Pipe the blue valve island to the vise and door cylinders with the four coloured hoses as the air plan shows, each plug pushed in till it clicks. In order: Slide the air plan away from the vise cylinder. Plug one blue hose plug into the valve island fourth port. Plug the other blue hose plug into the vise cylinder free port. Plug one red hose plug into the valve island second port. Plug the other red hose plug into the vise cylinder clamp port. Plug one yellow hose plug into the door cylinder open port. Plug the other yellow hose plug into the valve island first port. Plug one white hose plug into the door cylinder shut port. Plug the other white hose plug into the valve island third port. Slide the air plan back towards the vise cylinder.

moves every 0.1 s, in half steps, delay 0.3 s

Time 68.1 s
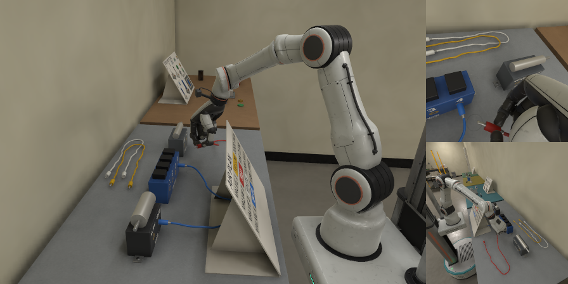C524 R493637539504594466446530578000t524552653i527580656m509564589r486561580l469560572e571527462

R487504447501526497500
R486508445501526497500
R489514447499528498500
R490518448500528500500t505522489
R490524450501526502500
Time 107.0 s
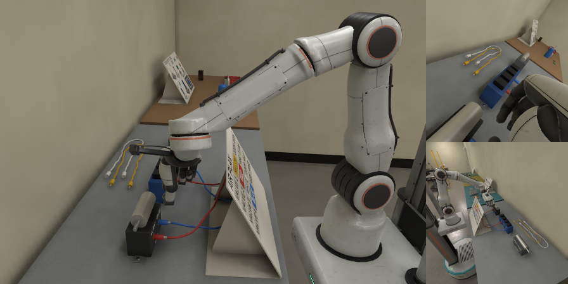C524 R472628445490599502482496598014t524542654i524592657m509562605r486557594l470556584e580519426

R457494552494472489500
R455498551492472490500
R453502551493470492500
R451506552493470494500
R453508551494472496500
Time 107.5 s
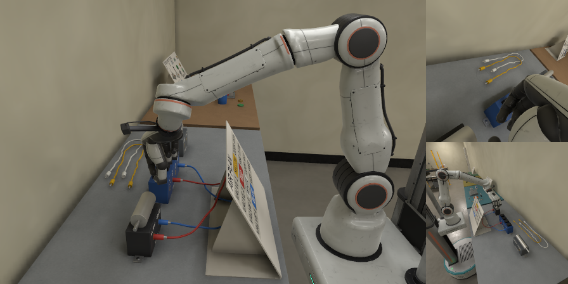C524 R462624459505600493458508590014t524542654i524592657m509562605r486557594l470556584e575520430

R455510551495472498500
R456512548493472498500
R456514548494470500500
R458514547494472502500
R458516547496472501500
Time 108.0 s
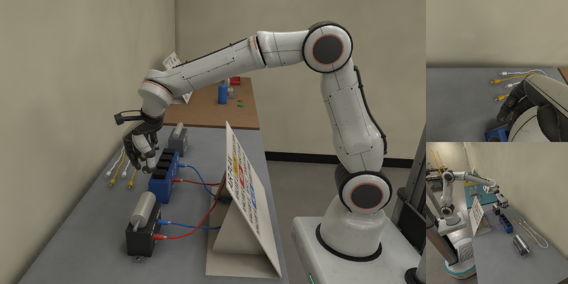C524 R448626474515598488433519572014t524542654i524592657m509562605r486557594l470556584e560526438

R460518547497472503500
R461520546496472506500
R461520546496472506500
R461522546496472506500
R465524543496472508500
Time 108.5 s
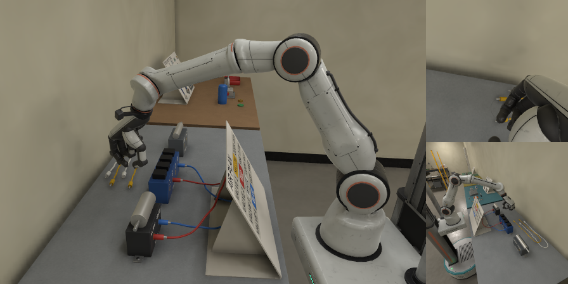C524 R437631487518598488416522550014t524542654i524592657m509562605r486557594l470556584e549534447

R466526542497474510500
R466528542496474512500
R468530541496472512500
R470534541496472512500
R472538540497472514500
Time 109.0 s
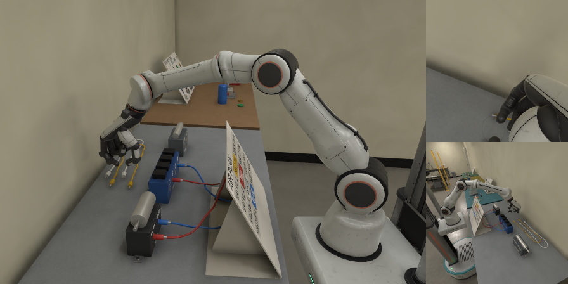C524 R426637500516598490405518524014t524542654i524592657m509562605r486557594l470556584e539545458

R472540540497472516500
R475540537499474515500
R479540531499478515500
R483542519498484513500
R488544507498492507500
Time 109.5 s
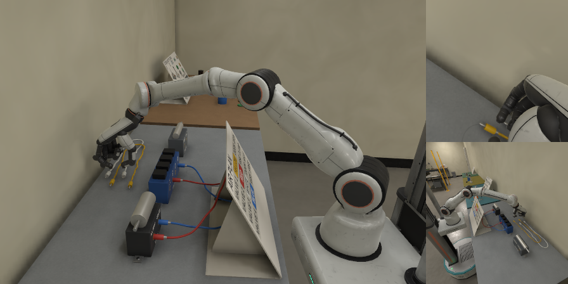C524 R418646511508599492400508500014t524542654i524592657m509562605r486557594l470556584e533558467

R490538497499496503500
hold
hold
hold
hold
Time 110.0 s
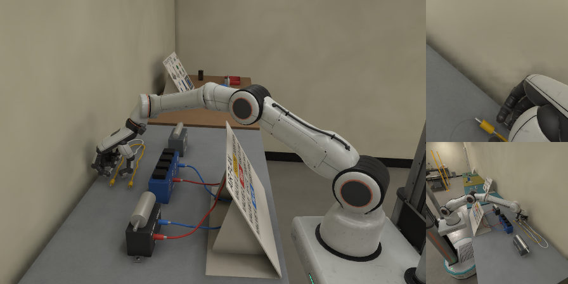C524 R414657515502600492401501488014t524542654i524592657m509562605r486557594l470556584e529571474

hold
R501498497
R502498495
hold
R501496497501500502500
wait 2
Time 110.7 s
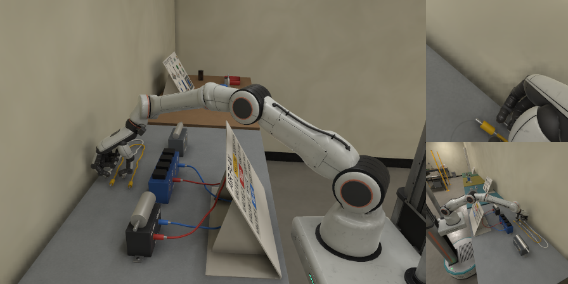C524 R414657515502600492401501489014t524542654i524592657m509562605r486557594l470556584e529570474

hold
R501502497500502500500
R499506496
R497508497500504500500
R497508499
R499508498500504500500
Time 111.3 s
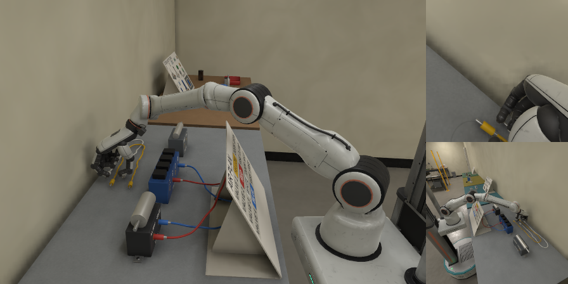C524 R413657515501600492401500489014t524542654i524592657m509562605r486557594l470556584e529570473

R499508498500504500500
R499508498500504500500
R499508498501504502500
R499508498501504502500
R499506498
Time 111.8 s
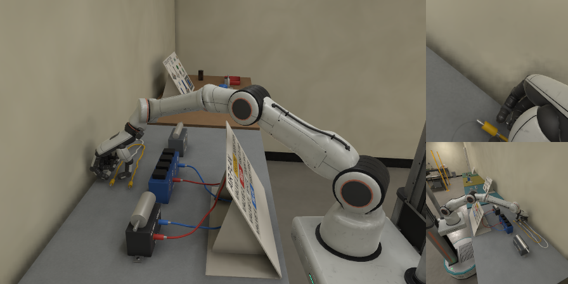C524 R412660515501600491400500492014t524542654i524592657m509562605r486557594l470556584e528571473

R502506499
R502504499
R502502499
R501502497
R503504497
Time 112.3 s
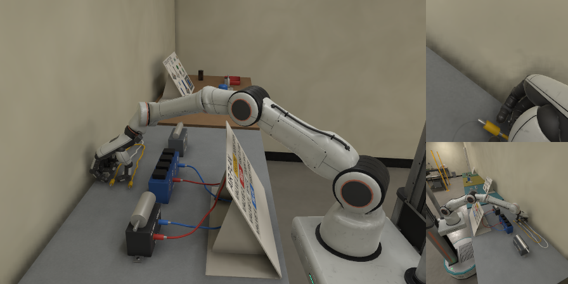C524 R412662515500600491400500495014t524542654i524592657m509562605r486557594l470556584e528571473

R504506499
R502496499
hold
hold
hold
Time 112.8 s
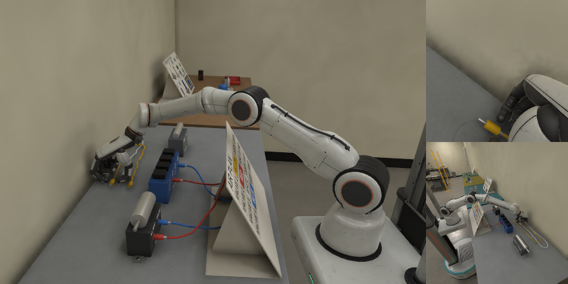C524 R412663515500600491400499495014t524542654i525591656m509562605r486557594l470556584e528571473

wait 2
R503498497t500504500i500496500
Ri501495500
R504500499i501495500
R502500499t501503500i501495500
Rt500502500i500495500
Rt500502500i500495500
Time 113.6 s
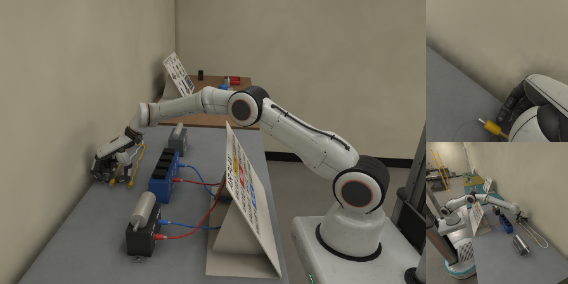C524 R412663515500600492400500495009t524545654i525588657m509562605r486557594l470556584e528571473

Rt500503500i500495500
Rt500504500i500496500
Rt500499500i500500501
Rt500501499i500498499m500500499r500500499l500500499
Rt501504498i501496498m500500495r500500496l501500496
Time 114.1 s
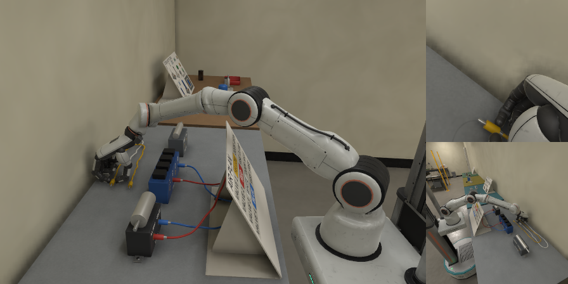C524 R412663515500600491400500495002t524549655i526581657m509562605r486557594l470556584e528571473

Rt501506497i501494497
Rm500500495r500500496l501501496
Rt501507498i501494498m500500495r500500496l501501496
Rr500500496
Rm500500496r500501496l500501497
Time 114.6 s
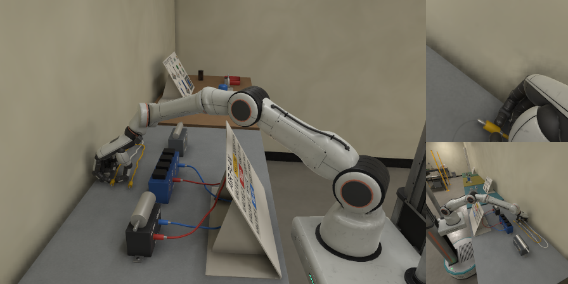C524 R412663515500600491400500495001t524549654i526580656m509562601r486557590l470556581e528572473

Ri501494497m500500496r500501496l500501497
R506488500500502500500t501510496i502490495m500500496l500501497
R516466503499504498500t502518491i503483490m500501497r499502498l500501498
R528444513499510498500t503524488i504478486m500502498r499502498l500501498
R539434530498520494500i505478486m500501498
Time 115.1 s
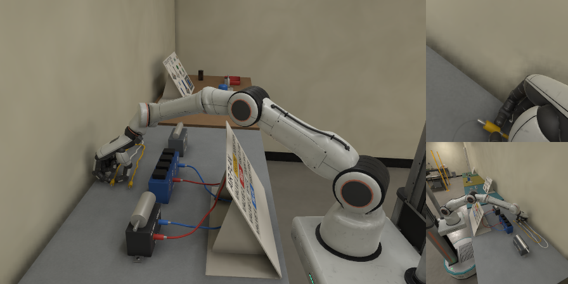C524 R412663515500600491400500496000t524550654i526580656m510562593r486557583l470558575e528571473

R547436542495528493500t504524488i505477486m500501498r500502498
R552438549497534492500r500502498l500501499
R557440550497536491500
R557444551497536491500
R560452555499536492500
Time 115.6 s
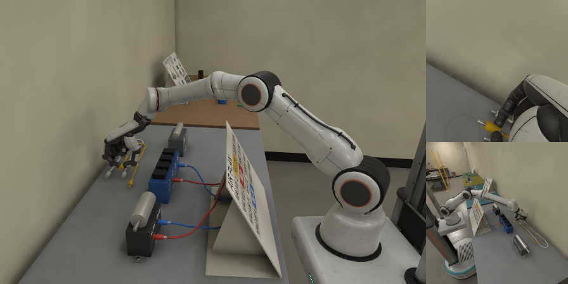C524 R423647523502599488401504517000t524551654i526579656m510564590r486560581l469559573e536557472

R564460553500536494500
R566464552500536494500
R567468554499536492500
R569472554500536494500
R571474553500536494500
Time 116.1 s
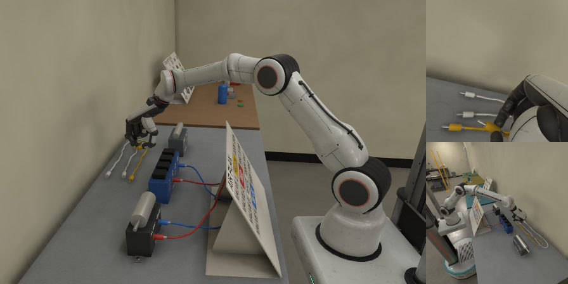C524 R440635538503599484414510549000t524551654i526579656m510564590r486561580l469560572e546546471

R574474552501538496500
R572478550502536495500
R576482551502536495500
R575486549502538495500
R575492547502538495500
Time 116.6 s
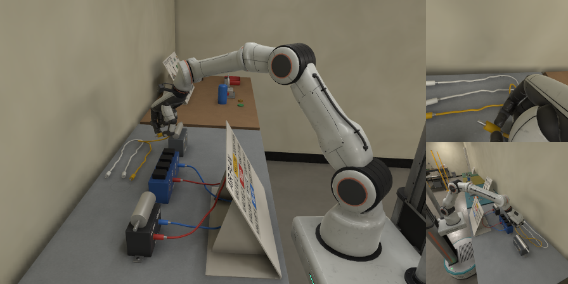C524 R457629551500598482434514574000t524551654i526579656m510564590r486561580l469560572e554541471

R572502544501536496500
R572514544501536496500
R567528544502536495500
R560542542503538497500
R547554542501538497500
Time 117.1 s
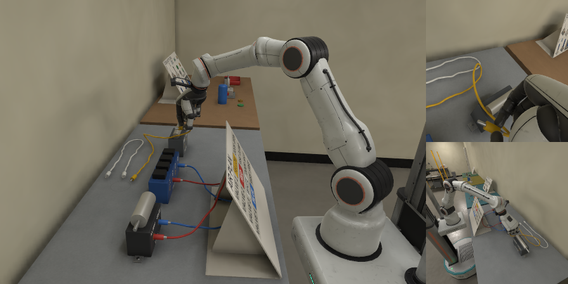C524 R476628564496598482463515592000t523551654i526579656m510564589r486561580l469560572e561536470

R536566540501536497500
R519570534502530499500
R507568525504524499500
R500558513504514499500
R499544503
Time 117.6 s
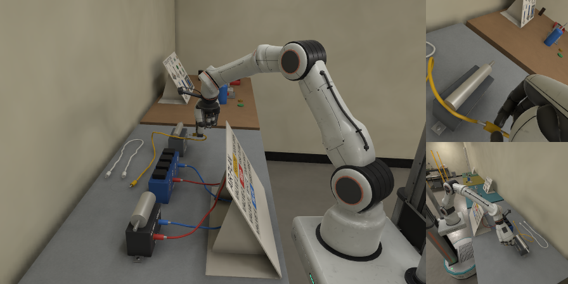C524 R490644576491598484499516599000t523551654i526579656m510564589r486561580l469560572e560540476

R500522500
hold
hold
hold
hold
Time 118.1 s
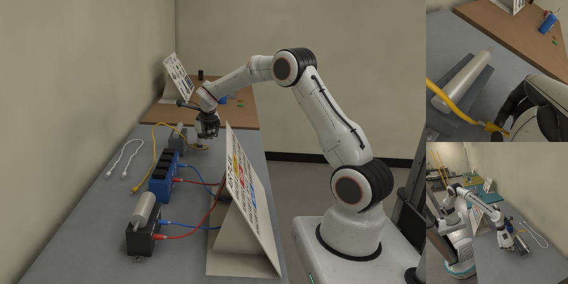C524 R490654578491599486505514599000t523551654i526579656m510564589r486561580l469560572e557544479

hold
hold
hold
hold
hold
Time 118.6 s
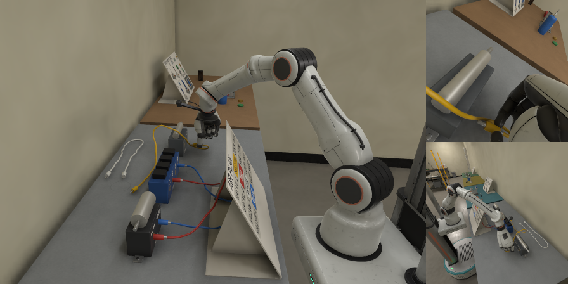C524 R490654578491599487505514599000t523551654i526579656m510564589r486561580l469560572e557544479

Rt506523488
hold
hold
hold
hold
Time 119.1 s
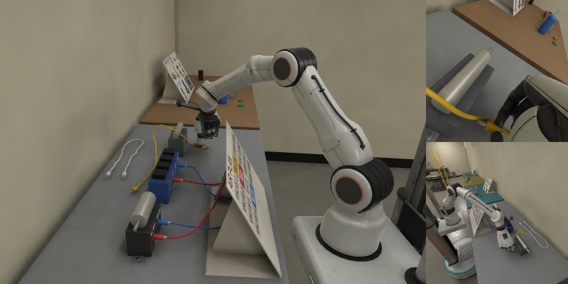C524 R490654578491599487505514599000t524551654i526579656m510564589r486561580l469560572e557544479

hold
hold
hold
R499498498
R492498496500504500500t504520491i504480488m500500499r500501499
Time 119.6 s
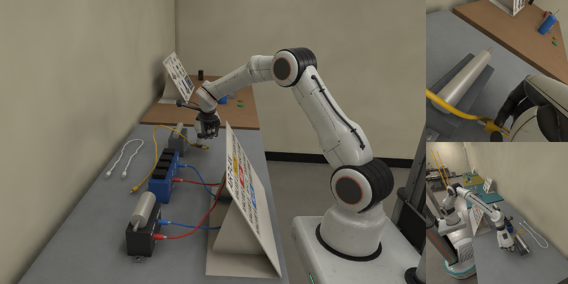C524 R490654578491599487505514599000t524551654i526579656m510564589r486561580l469560572e557544479

R486500497499508498500t504517493i503483490
R483500495501508496500t504515494i503484491
R484500497501508496500t504514494i499485491
R490498497t505512495
Ri501487492
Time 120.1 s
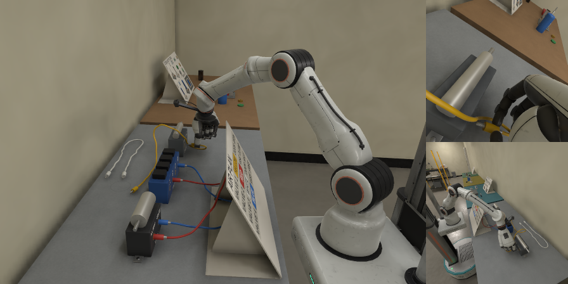C524 R487654578491599486509514599000t524552654i534578657m510564589r486561580l469560572e556545479

Rt503512495i502488493
hold
hold
Rt502512495i502489494
hold
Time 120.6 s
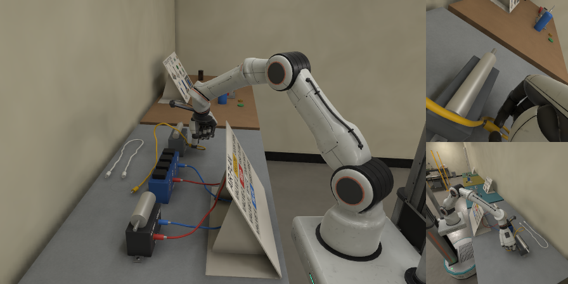C524 R486654578492599487512514598000t526550655i526579656m510564589r486561579l469560572e553547480

hold
Rt502511495
R501498497
R501500496
R497500492
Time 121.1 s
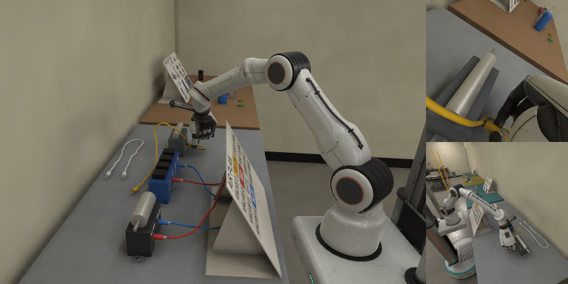C524 R486654578492599487512514598000t525550655i526579657m510564589r486561579l469560572e553547480

R495498493
R494498496
R493498498
R494498500
hold
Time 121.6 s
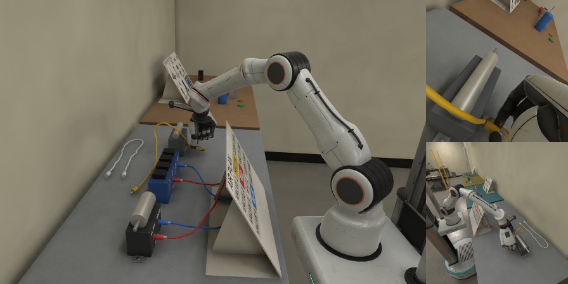C524 R485654577492599487512514598000t525550655i526579657m510564589r486561579l469560572e553547479

hold
hold
hold
R497498499
R491498499t503518492i504483490m500500501r499499500l501499501
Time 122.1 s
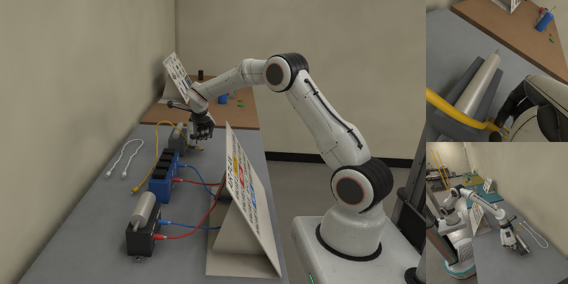C524 R483655577492599487512514598000t525550655i526579657m510564589r486561579l469560572e552548480

R487496498t504524488i505478486
R482496498t504524487i505477485l501500500
R480494497t505524487r500501499
R481494494l500500499
R482498496i505476485
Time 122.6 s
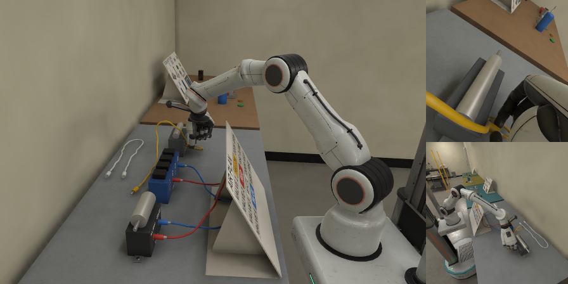C524 R482654577492599487512514598000t524551654i526579656m510564589r485560580l469559573e552549480

R482502496
Rt504524487
R483494495
hold
hold
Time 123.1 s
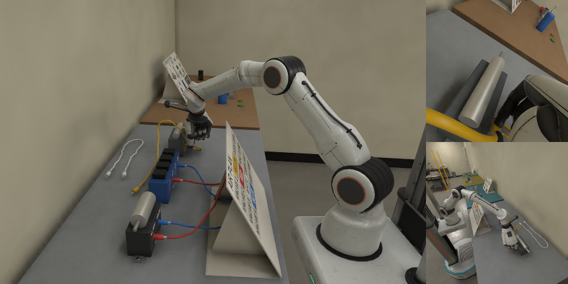C524 R481655578492599487513514598000t523552654i526579656m510564589r486561579l468559572e550551481

hold
hold
R482492492
R479488490
R479494490
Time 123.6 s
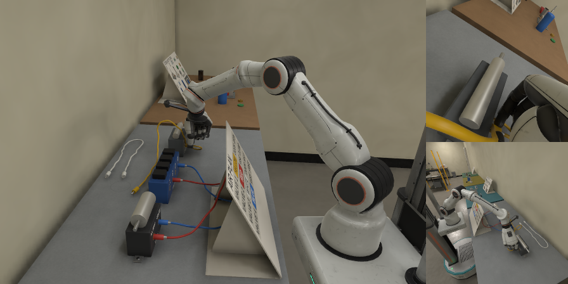C524 R480654578492599487513514598000t521552654i526579657m510564589r486561579l468559572e550551481

R482500492
hold
R484494491
hold
hold
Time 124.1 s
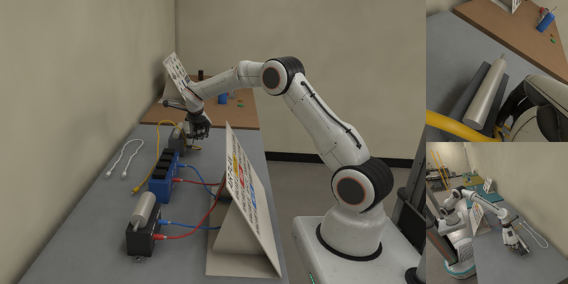C524 R479654577492599487513514598000t521552654i526580657m510564589r486561579l468559572e550551481

R496496495
R508498499
R508498499
Rt504518491i504481489
Rt501506497i501493497
R501498496t499500500i501500500
Rt499499500i500501500
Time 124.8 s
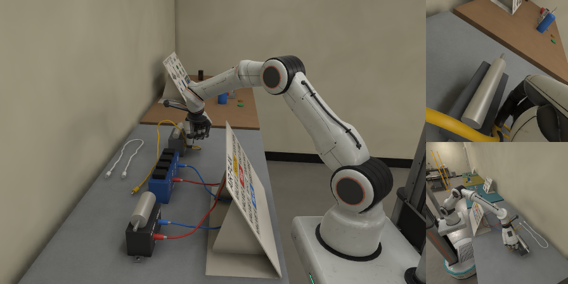C524 R480654577492599487512514598000t523552654i526579657m510564589r486561579l468559572e550550480

Rt500499500i500501500
Rt500498499i500502499
Rt500494500i499506499m500499502r500499502l500499502
Rt501488502i498511499m500499508
Rt502492500m500497510r500497508l501497507
Rt502498500i500504500m499499510r500498505l501499505
Rt501503499i500498500m499500507r500496506l502497505
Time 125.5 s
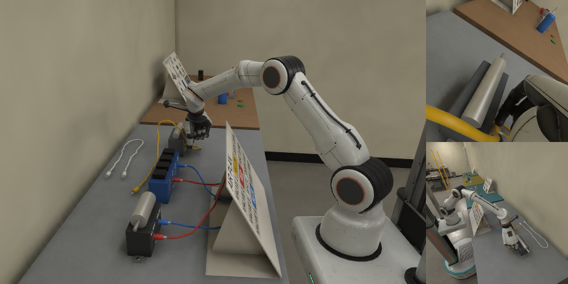C524 R480654577492599487512514598010t523544655i525588657m510563593r486560581l468558573e550550480

R512484498t500497500i500503500m499501505r500497505l501499506
R529462498m500500503
R538442486500498500500r500500503
R534434466501496496500r500501502
R526432444500492494500r500501502l501500501
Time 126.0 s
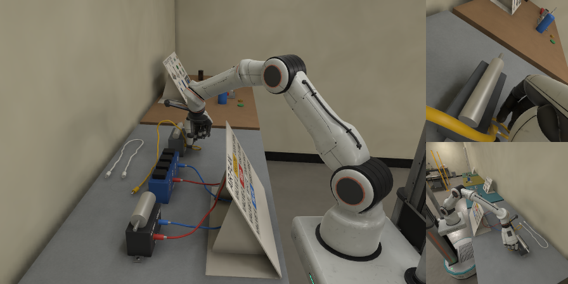C524 R481652577492599487512514598017t524540655i524593657m509562604r486555590l469555582e551550480

R516434426499488492500r500501502
R510440411500486489500
R505452402500486487500r500501501
R497462399498484488500
R486470399498482490500
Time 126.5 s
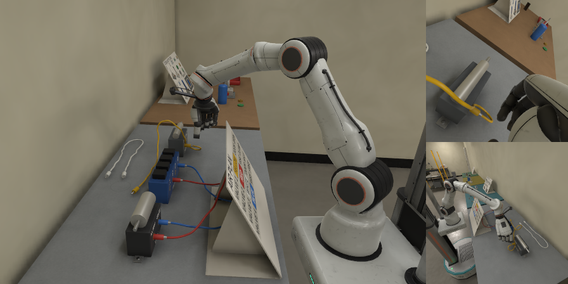C524 R489634562498599488504512599020t524537655i524596657m509562605r486556593l470555585e561533466

R474476399500480489500
R460482397501478491500
R447488402502476493500
R440494411502476495500
R429502417505476496500
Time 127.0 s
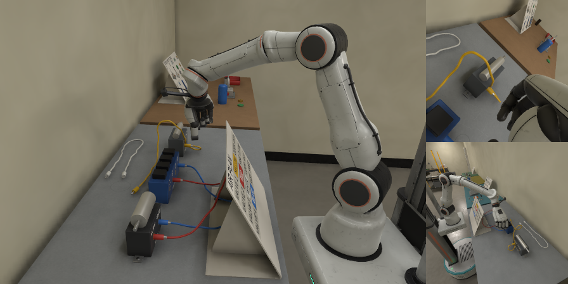C524 R485626538508599491490510599020t524537655i524596657m509562605r486557594l470555585e566527454

R421506425506476498500
R414512434504478501500
R411518443505480502500
R415528448505478502500
R420538450505478502500
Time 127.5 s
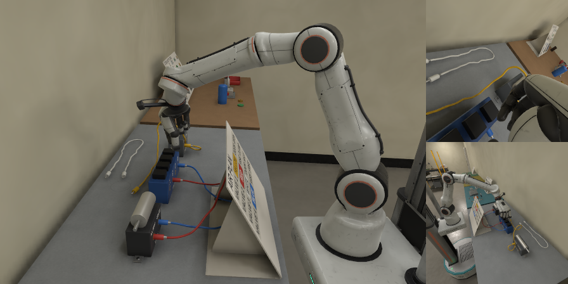C524 R466626516514599499469506595020t524537655i524596657m509562605r486557594l470555585e562526446

R430554453506478500500
R445570454506478500500
R461578459504480499500
R479574465504484499500
R488566479502488499500
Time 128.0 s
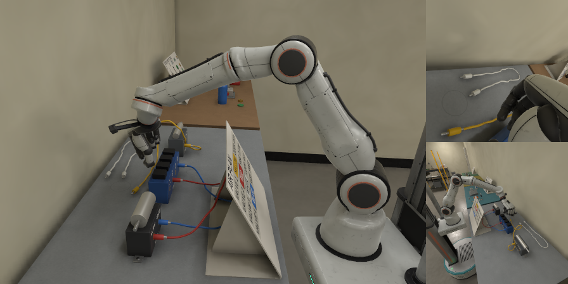C524 R444637503515599507450501587020t524537655i524596657m509562605r486557594l470555585e548533444

R496554495500494500500
R500534506
R502514506501498502500
hold
R502496499
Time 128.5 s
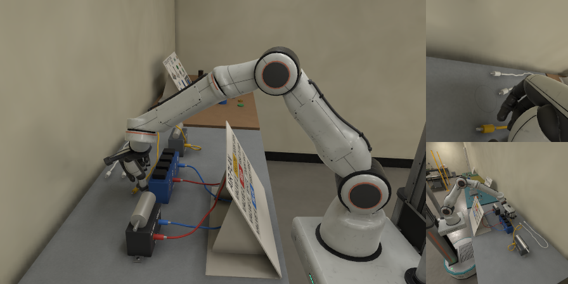C524 R439656498516598511441501581020t524537655i524596657m509562605r486557594l470555585e539541444

hold
R502498499
hold
R503498501
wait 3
R503500501
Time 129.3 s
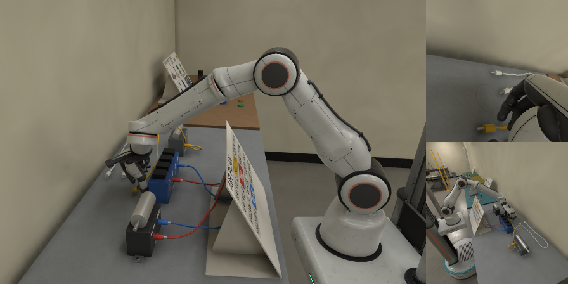C524 R439656499516598512440500580020t524537655i524596657m509562605r486557594l470555585e539540444

R501504504500502500500
R500508506
R500510506
R502508506500502500500
R501508504
R499508504
R501508504500502500500
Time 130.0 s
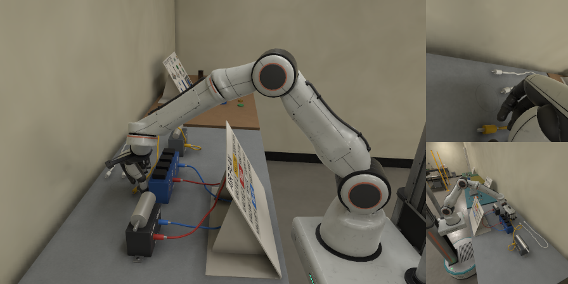C524 R439658500516598511441500581020t524537655i524596657m509562605r486557594l470555585e538541445

R501508504
R501510502501502502500
R501508502
R502506499
R502504499500500500500
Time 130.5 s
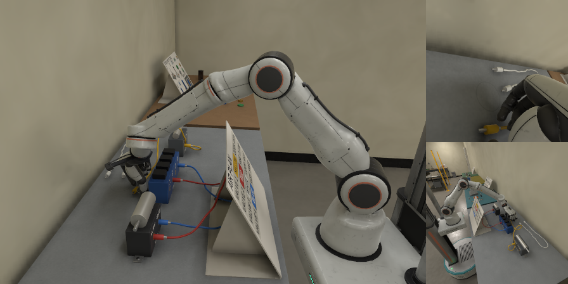C524 R439661501516598511443500582020t524537655i524596657m509562605r486557594l470555585e537543446

R502504499
R502502499
R502504499
R502498499i499501500
hold
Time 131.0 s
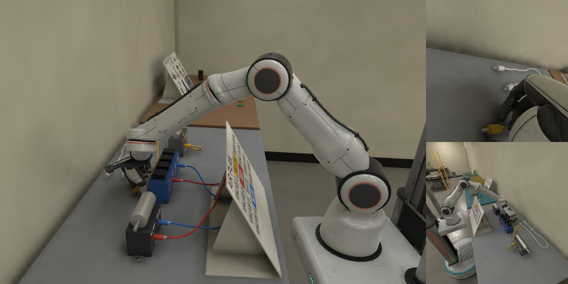C524 R439663501516598511443500582020t524537655i524595656m509562605r486557594l470555585e536544446

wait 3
Ri500500501
Rt500505500i500496501
hold
Ri500495500
Rt500502500i501494500
hold
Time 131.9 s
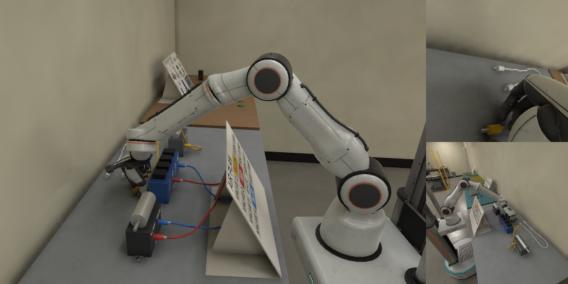C524 R438663501516598511443500582017t524540655i524594657m509562605r486557594l470555585e536544446

Rt500502500i501495500
Rt500502500i500495500
Rt500503500i500495500
R502500499t500503500i500495500
Rt500504500i500499500
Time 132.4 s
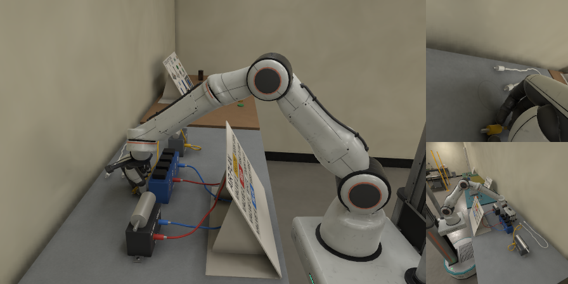C524 R438663501516598511443500582010t524544655i525587657m509561605r486557594l470555585e536544446

Rt500501499i500498499
Rt501510495i502489494m500500497r500500497l500501497
Rt503519490i504481489m500500495r500500496l501500496
Rt503522489i504479488r500500496l501501496
Rt503519491i504482490m500500495r500500496l501501496
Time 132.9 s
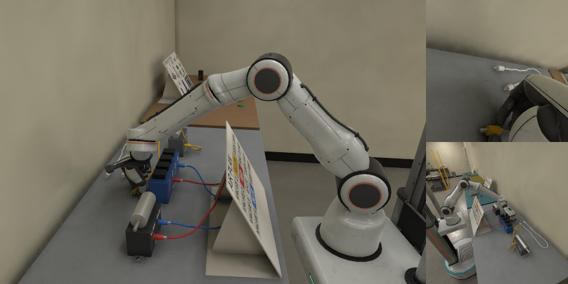C524 R438663501516598511443500582005t524547654i525584656m509561605r486557594l470555585e536544446

Rt502520491i503480489m500500496r500500496
Rt503521490i504479488m500500496r500501496l500501497
Rm500500496r500501496l500501497
hold
R503490503m500500496r500501496l500501497
